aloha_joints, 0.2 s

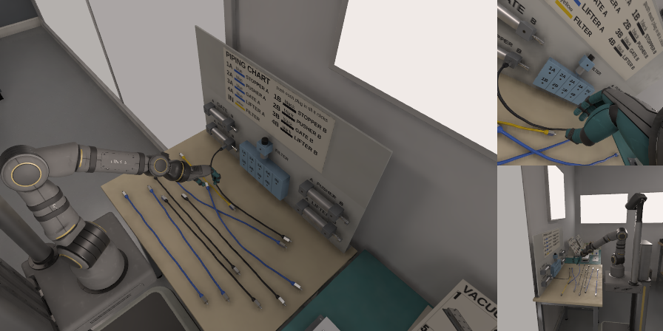R joints 62 -21 63 136 -19 8 54, 463 -4 174, 25 -1 -97, 87 -44 23, 25, tips 12 20 105, 18 58 106, 3 58 106. Torso joints 568. Base. Camera 106 -616 1058, 43 49 -75, 76 -65 1
[1.086, -0.374, 1.107, 2.375, -0.332, 0.141, 0.935, 0.32, 0.012, 0.020, 0.105, 0.018, 0.058, 0.106, 0.003, 0.058, 0.106, 0.568, 0.000, 0.000, 0.000]

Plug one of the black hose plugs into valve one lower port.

[0.739, -0.247, 0.646, 2.402, -0.406, 0.111, 0.622, 0.31, 0.012, 0.020, 0.105, 0.018, 0.058, 0.106, 0.003, 0.058, 0.105, 0.568, 0.000, 0.000, 0.000]
